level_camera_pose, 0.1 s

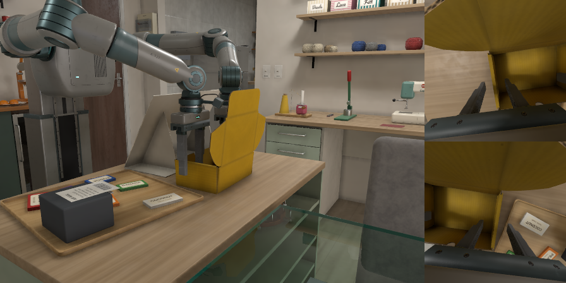R -61 280 936, -1 100 0, -54 0 -84, 68. L 60 280 1119, 0 100 1, -54 1 -84, 56. Base. Camera 345, 0 21 98, 100 0 0
R485570484499600500446500416068 L515570530500600501446501416056 B500500500

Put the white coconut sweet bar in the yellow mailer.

R485567483500600500447500415068 L515567530500600500445500416056
